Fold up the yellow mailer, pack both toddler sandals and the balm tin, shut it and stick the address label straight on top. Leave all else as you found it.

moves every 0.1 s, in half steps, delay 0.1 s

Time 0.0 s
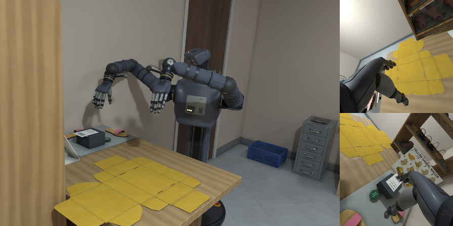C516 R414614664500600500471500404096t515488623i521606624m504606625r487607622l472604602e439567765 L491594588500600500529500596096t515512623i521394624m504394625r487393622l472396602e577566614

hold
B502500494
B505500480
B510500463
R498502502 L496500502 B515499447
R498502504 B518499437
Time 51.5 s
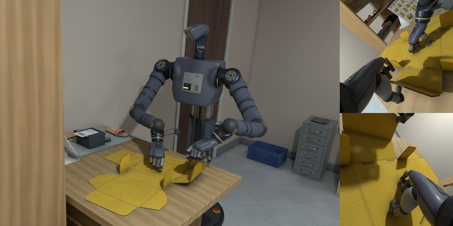C516 R499671580500600500509500400030t516516607i516578608m506543575r490540566l478539560e459626676 L540645551487599497598514517030t516484607i516422608m506457574r490460566l478461559e622618609

L447480526
Rt500499501 L461488518
L488486503
L511476486
L525464475
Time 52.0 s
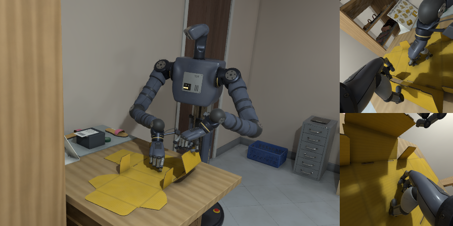C516 R499671580500600500509500400030t516516607i516578608m506543575r490540566l478539560e459626676 L526636559487599497598513517030t516484607i516422608m506457574r490460566l478461559e616618606

R498530502 L529460475
R496512504 L509470488
R496484504 L480486505
R496446504t499499501i500499500e480482495 L459498520
R496410504t500500499 L451498532500496498500
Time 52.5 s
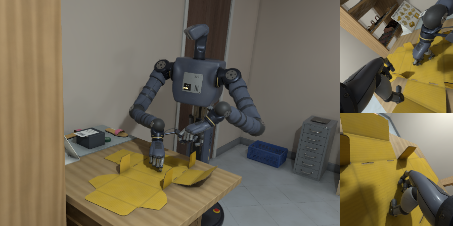C516 R498670580500600501509501400030t516515608i516578608m506543575r490540566l478539560e458626676 L529628556487599498598514517030t516484607i516422608m506457574r490460566l478461559e616615603

R486406509498496500500i500500499 L450506538500492496500
R471418517498488500500t501501499 L450520538500488496500
R447448528496482498500 L450526538502486494500
R426478539494476496500 L448528540502486492500
R414496546494472496500 L448526542502486492500
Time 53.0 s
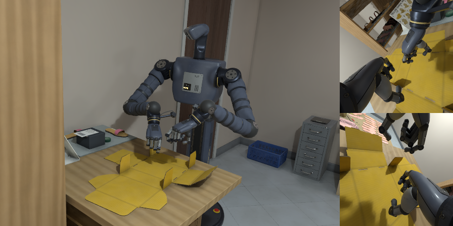C516 R491648584501600498516498401029t516516607i516577607m506543575r490540566l478539560e448619677 L515631566490600498596510525030t516484607i516422608m506457574r490460566l478461559e607618604

R412498548494472498500 L450528542502486492500
R416498546494472498500 L454532540500486494500
R420500545494472496500 L458536538500488494500
R416500546494472496500 L465542530502490494500
R412496550494472498500 L471546521502492496500
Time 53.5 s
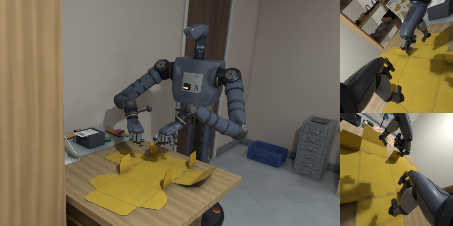C516 R468647596505600493542491410029t516516607i516577607m506543575r490540566l478539560e431613697 L502639577498600499593502538030t516484607i516422608m506457574r490460566l478461559e596623607

R412498550494472498500 L483548513500496498500
R416504548494470496500 L496550508
R428520543496468496500 L502550502500498500500
R444538536496468498500 L500546500
R463554526496468498500 L500548500
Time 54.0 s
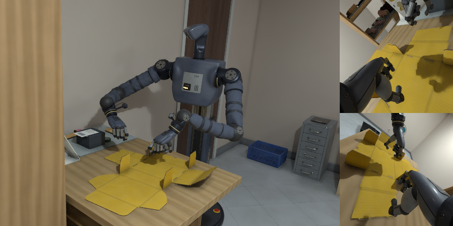C516 R445648609511599489565485425029t516516607i516577607m506543575r490540566l478539560e425607709 L498652580500600500591500542030t516484607i516422608m506457574r490460566l478461559e593627612

R477562519498470498500 L500550502
R487560513498474498500 L502546502
R494552510498476498500 L504538500
R498534506500484500500 L504526500
L502510500
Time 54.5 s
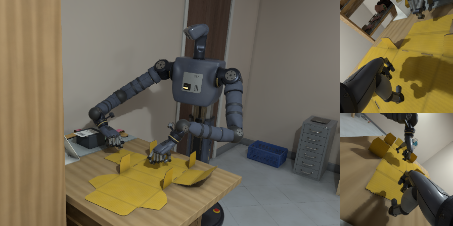C516 R438663615516598490582480446029t516516607i516577607m506543575r490540566l478539560e428611705 L498665580500600500591500542030t516484607i516422608m506457574r490460566l478461559e595630616

hold
hold
hold
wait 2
L502496502
L502496504
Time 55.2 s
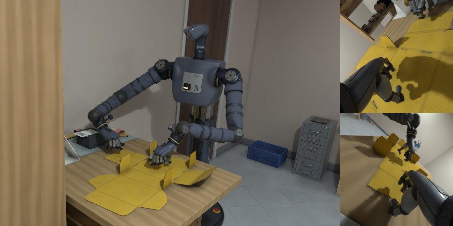C516 R438665615516598490583481448029t516516607i516577607m506543575r490540566l478539560e429612704 L498666580500600500591500542030t516484607i516422608m506457574r490460566l478461559e595631616

hold
hold
R504516498 L500514500
R508530496 L500530498
R508526496 L502536498
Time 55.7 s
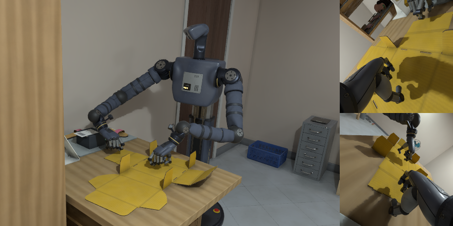C516 R438666615516598490583481448029t516516607i516577607m506543575r490540566l478539560e429612704 L499667581500600500591500542030t516484607i516422608m506457574r490460566l478461559e595631616

R506514496 L502530498
R508508496 L502526502
R510506494 L502530502
R510506490
R513506489 Lt500501501
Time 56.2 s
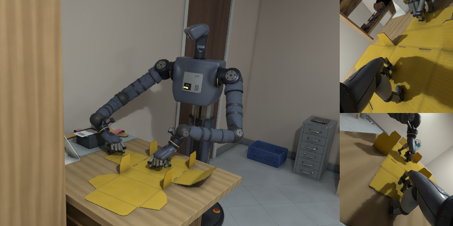C516 R441670614516598490583481448029t516516607i516577607m506543575r490540566l478539560e431614702 L499671581499600499591501542029t516483606i516422607m506457574r490460566l478461559e595632618

R511506488
R508506490500500498500 Lt501502501
R508506490
R508504490t499503499
R508500492 L502532500
